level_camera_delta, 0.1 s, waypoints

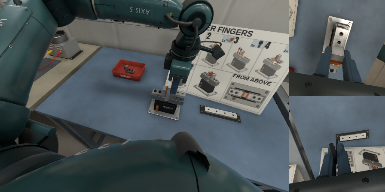R 364 173 170, 0 100 0, -98 0 22, 5. L 102 285 279, 0 100 0, -30 0 -95, 21. Base. Head 17 50. Camera 1279, 0 76 64, 100 0 0

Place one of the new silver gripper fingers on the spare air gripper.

R500500500500500500495 L498504500504500499479 B500500500 E497498
